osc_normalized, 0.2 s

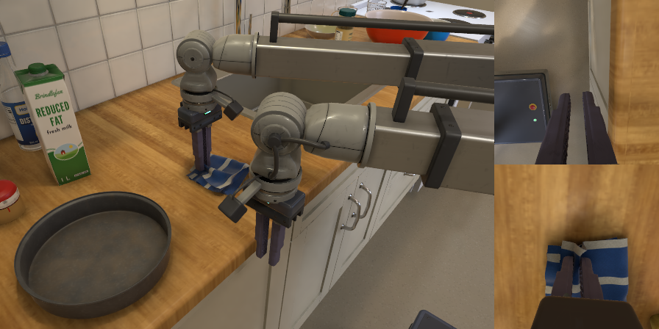R 754 310 936, 0 0 -100, 0 -100 0, 8. L 501 410 936, 0 0 -100, 100 4 0, 14. Camera 282 734 1398, 51 -62 -59, -76 -65 3

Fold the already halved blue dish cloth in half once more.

[0.032, -0.007, 0.000, -0.013, 0.003, 0.000, 0.80, 0.000, 0.000, 0.000, 0.000, 0.000, 0.000, 0.66]
